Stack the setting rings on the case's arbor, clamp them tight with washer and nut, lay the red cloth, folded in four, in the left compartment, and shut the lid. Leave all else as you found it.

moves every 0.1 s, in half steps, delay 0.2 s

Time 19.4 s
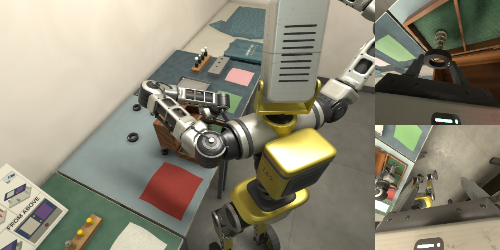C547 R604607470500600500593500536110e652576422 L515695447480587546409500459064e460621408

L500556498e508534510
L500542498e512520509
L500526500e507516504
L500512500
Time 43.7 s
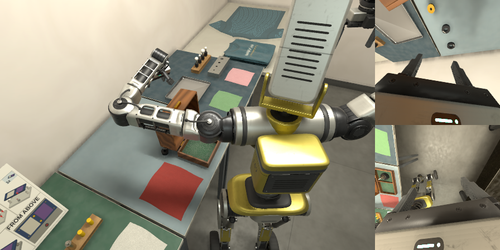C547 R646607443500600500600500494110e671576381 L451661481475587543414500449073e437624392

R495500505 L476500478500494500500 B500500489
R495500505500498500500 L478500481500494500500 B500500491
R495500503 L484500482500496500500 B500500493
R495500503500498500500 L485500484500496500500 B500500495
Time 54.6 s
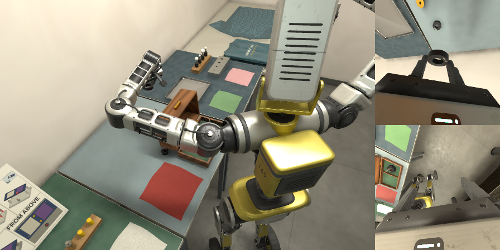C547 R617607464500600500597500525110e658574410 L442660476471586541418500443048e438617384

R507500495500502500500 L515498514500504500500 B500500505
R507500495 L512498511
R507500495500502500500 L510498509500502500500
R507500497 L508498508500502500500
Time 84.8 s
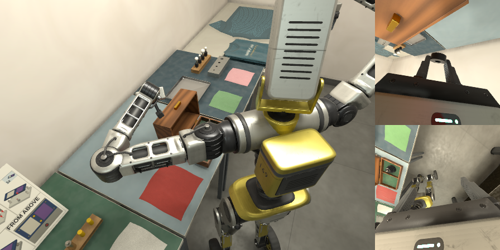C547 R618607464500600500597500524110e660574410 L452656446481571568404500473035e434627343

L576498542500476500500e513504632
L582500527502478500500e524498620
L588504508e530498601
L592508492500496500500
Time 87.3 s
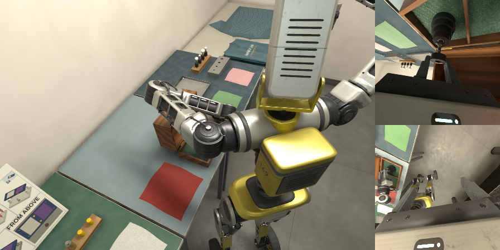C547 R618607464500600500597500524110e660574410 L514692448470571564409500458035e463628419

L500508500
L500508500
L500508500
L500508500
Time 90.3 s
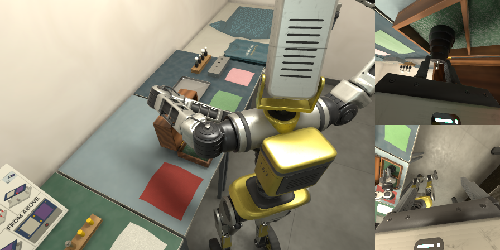C547 R618607464500600500597500524110e660574410 L514701448470570564410500457047e464635420

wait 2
L500480498
L501458496
L503442495498500498500
L501430494498500500509
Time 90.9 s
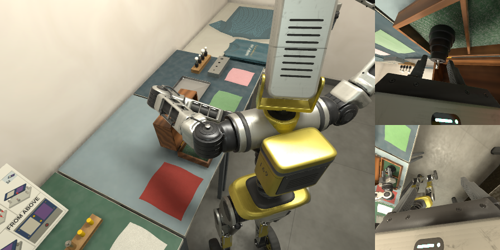C547 R618607464500600500597500524110e660574410 L514700448470570564409500457050e464634420

L499424496500502500500e488448491
L499424496500504500512
L496426499500504500500
L491426502500504500512
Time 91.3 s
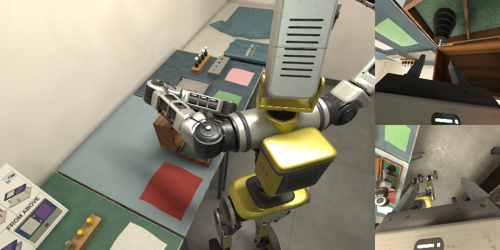C547 R618607464500600500597500524110e660573410 L515685447471571564409501458059e462625418

L489426504500506500500
L487430503500506500505
L489444504500504500500e482464469
L493464505
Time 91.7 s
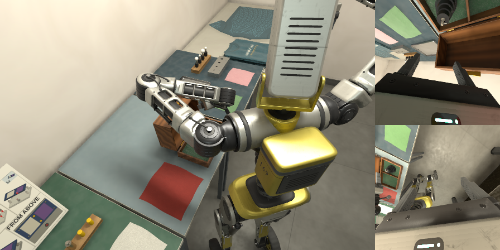C547 R618607464500600500597500524110e661573410 L513668447474571565408501462083e457615413

L497482503
hold
hold
hold
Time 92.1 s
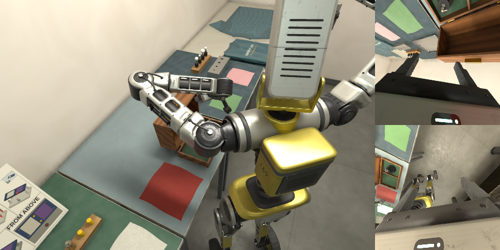C547 R618607464500600500597500524110e660574410 L511659447475571566407501463088e454610408

B500500502
B500500509
B500500519
B500500528
L498500500 B500500537
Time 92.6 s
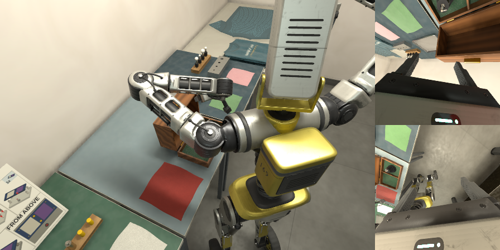C547 R617607464500600500597500525110e660574411 L511659447474571565407501462088e453610407

R498500502 B500500546
B500500554
L498500500 B500500560
B500500566
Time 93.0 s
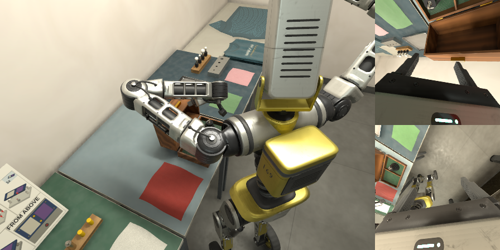C547 R605607469500600500594500535110e653574422 L501659440467571562412501452088e449610394

B500500571
B500500575
R498500500 B500500577
L500500498 B500500579
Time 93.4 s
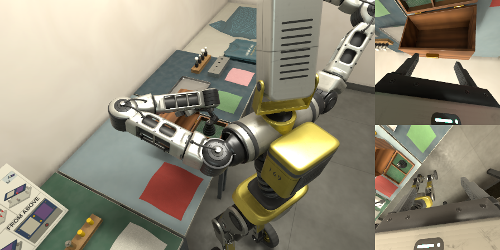C547 R582607475500600500584500554110e639573438 L486659426455571554424501436088e444610370

B500500579
B500500577
B500500575
B500500572
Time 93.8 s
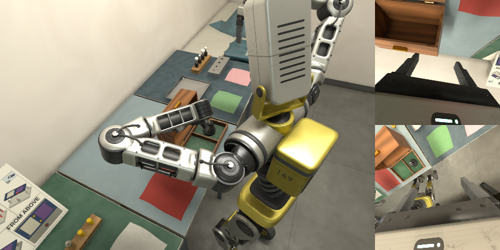C547 R553607476500600500569500572110e618573454 L473659405443571542441501419088e445610340

B500500567
B500500561
R502500500 B500500554
L500500502 B500500547
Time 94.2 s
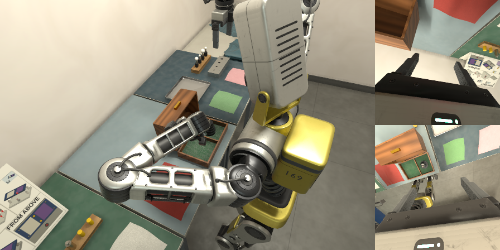C547 R528607471500600500551500586110e596573464 L465659383435571528461501408088e453610315

B500500538
B500500529
R502500500 B500500520
B500500511
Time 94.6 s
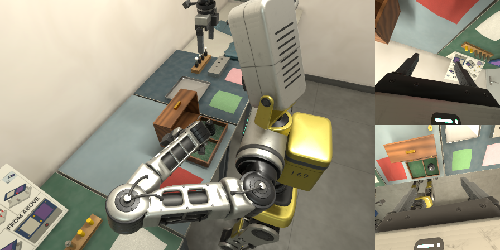C547 R512607464500600500538500593110e580573467 L462659369432571518475501403088e461610299

R502500502 L502500502
R502500502
hold
hold
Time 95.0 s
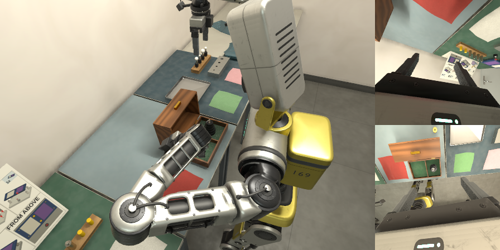C547 R508607462500600500534500594110e576574468 L462659365431571516479501402088e463610295

hold
L500504502504498493504
L500510502508494483500
L501514504512492476500
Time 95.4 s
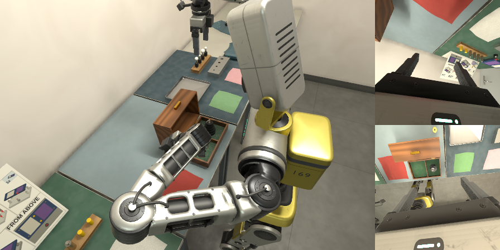C547 R508607462500600500534500594110e576574468 L462659365432571516479501402088e463610295

L501516504513492472500
L501516506513492470500
L500516508513490468503
L500516508513490468500
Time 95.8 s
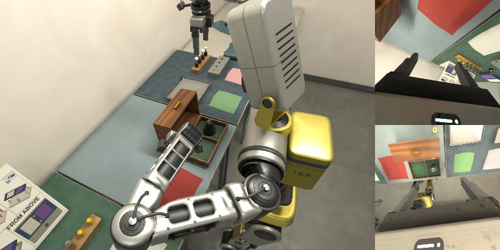C547 R508607462500600500534500594110e576574468 L463662366445582518486513402092e464613290

L502516509515490471500
L502516511515490471500
L499514512513492470504
L499514514513492468500
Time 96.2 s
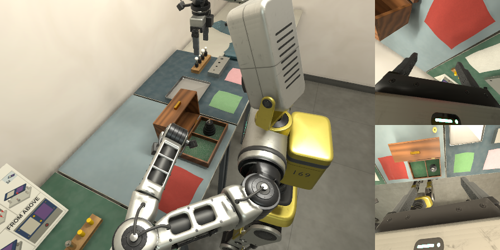C547 R508607462500600500534500594110e576574468 L463666368464590524499526403095e465618285

L501514515515490469500
L501514515515490471500
L501512513513490470504
L499512514513490470500
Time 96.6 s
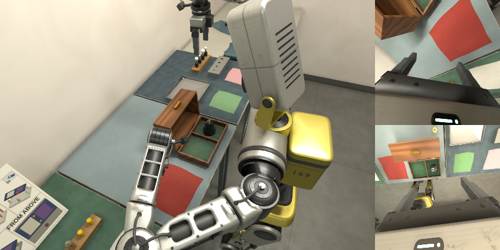C547 R508607462500600500534500594110e576574468 L463669371484593532513534407099e466623282

L498512516513492470500e502516492
L498512516513492470500e501514494
L498512516515490471504
L500512516515490469500
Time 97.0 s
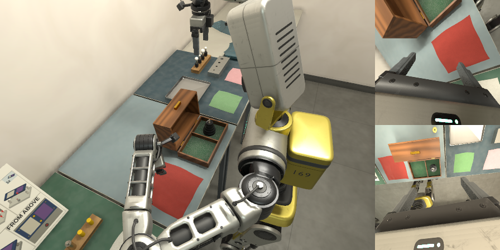C547 R508607462500600500534500594110e576573468 L463672374504591541528539412103e466627280

L498510518513490468500
L498508518513490470500
L498508518515492471503
L498510518513490470500
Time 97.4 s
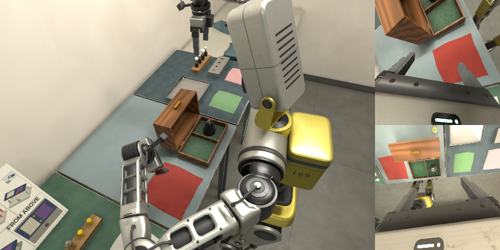C547 R508607462500600500534500594110e576574468 L462674378521583552544539419107e467632279

L497508520513490470500
L499508522515492471500
L499508524515490469500
L496508526513490468500
